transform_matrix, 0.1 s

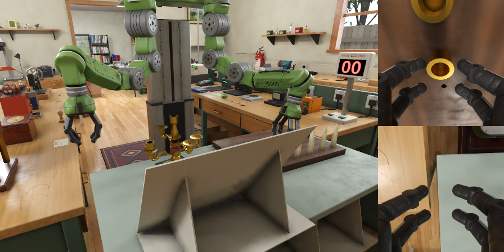R 371 -508 1030, 0 0 -100, 0 100 0, 29, tips 18 -23 147, 18 22 147, -18 22 147, -18 -22 147. L 506 281 928, -4 -23 -97, 99 -16 0, 39, tips 18 28 146, 18 -27 147, -18 -27 146, -18 28 147. Base. Camera 1176 -513 1321, -85 42 -33, 45 89 -2
right matrix: -1.000 0.000 -0.002 0.371 0.000 1.000 0.000 -0.508 0.002 0.000 -1.000 1.030; gripper: 0.029; thumb: 0.018 -0.023 0.147; index: 0.018 0.022 0.147; middle: -0.018 0.022 0.147; ring: -0.018 -0.022 0.147
left matrix: 0.159 0.986 -0.038 0.506 0.958 -0.164 -0.235 0.281 -0.238 0.001 -0.971 0.928; gripper: 0.039; thumb: 0.018 0.028 0.146; index: 0.018 -0.027 0.147; middle: -0.018 -0.027 0.146; ring: -0.018 0.028 0.147
base: 0.000 0.000 0.000

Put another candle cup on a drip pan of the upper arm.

right matrix: -1.000 0.000 -0.002 0.372 0.000 1.000 0.001 -0.508 0.002 0.001 -1.000 1.030; gripper: 0.030; thumb: 0.018 -0.023 0.146; index: 0.018 0.023 0.147; middle: -0.018 0.023 0.147; ring: -0.018 -0.023 0.147
left matrix: 0.159 0.987 -0.039 0.506 0.958 -0.164 -0.235 0.282 -0.238 0.000 -0.971 0.928; gripper: 0.011; thumb: 0.018 0.018 0.146; index: 0.018 -0.017 0.146; middle: -0.018 -0.018 0.146; ring: -0.018 0.018 0.147
